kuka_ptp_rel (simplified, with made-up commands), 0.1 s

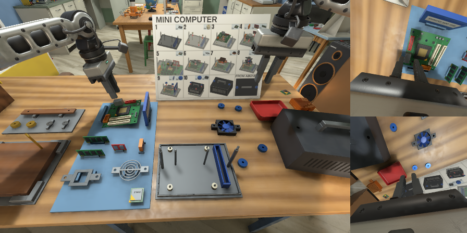R joints 107 53 -95 88 -80 99 -129, 480 -300 147, 0 0 -100, 27 96 0, 17. L joints 94 27 -92 61 -79 87 -59, 572 161 65, -1 -16 -99, -100 6 0, 26. Torso joints 379. Base. Head -6 45. Camera 121 -8 371, 71 -7 -70, -10 -100 0

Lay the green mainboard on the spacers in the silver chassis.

L: PTP_REL {A1 -0.11, A2 0.05, A3 -0.03, A4 -0.15, A5 -0.03, A6 -0.08, A7 -0.21}
